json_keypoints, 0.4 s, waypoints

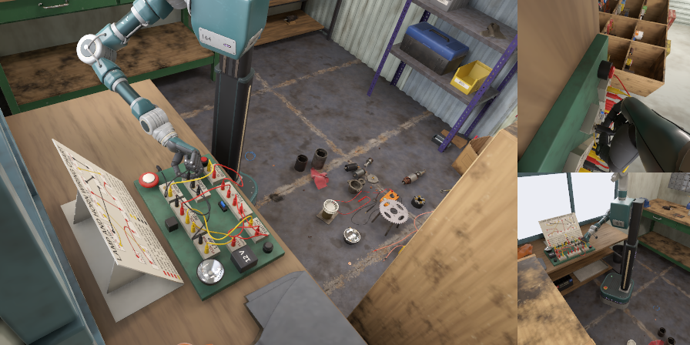R 432 118 839, 74 51 -45, -56 83 0, 0, tips 17 36 105, 19 56 106, 7 45 62, -10 42 56, -22 41 51. Base. Camera 1112 546 1791, -64 -19 -74, -43 89 14
{"arm": {"points": [343.4, 57.1, 892.2, 437.7, 109.7, 838.8, 426.4, 126.2, 838.8], "thumb": [16.8, 35.9, 104.8], "index": [18.8, 55.8, 106.3], "middle": [6.7, 45.3, 62.4], "ring": [-10.0, 42.5, 56.0], "little": [-21.7, 41.4, 51.0]}, "base": [0.0, 0.0, 0.000]}

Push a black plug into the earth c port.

{"arm": {"points": [343.2, 55.7, 883.8, 437.4, 107.7, 829.8, 426.1, 124.2, 829.8], "thumb": [21.4, 49.1, 99.3], "index": [21.6, 42.3, 98.1], "middle": [6.8, 45.3, 62.3], "ring": [-10.5, 42.1, 56.5], "little": [-21.0, 40.6, 51.7]}}
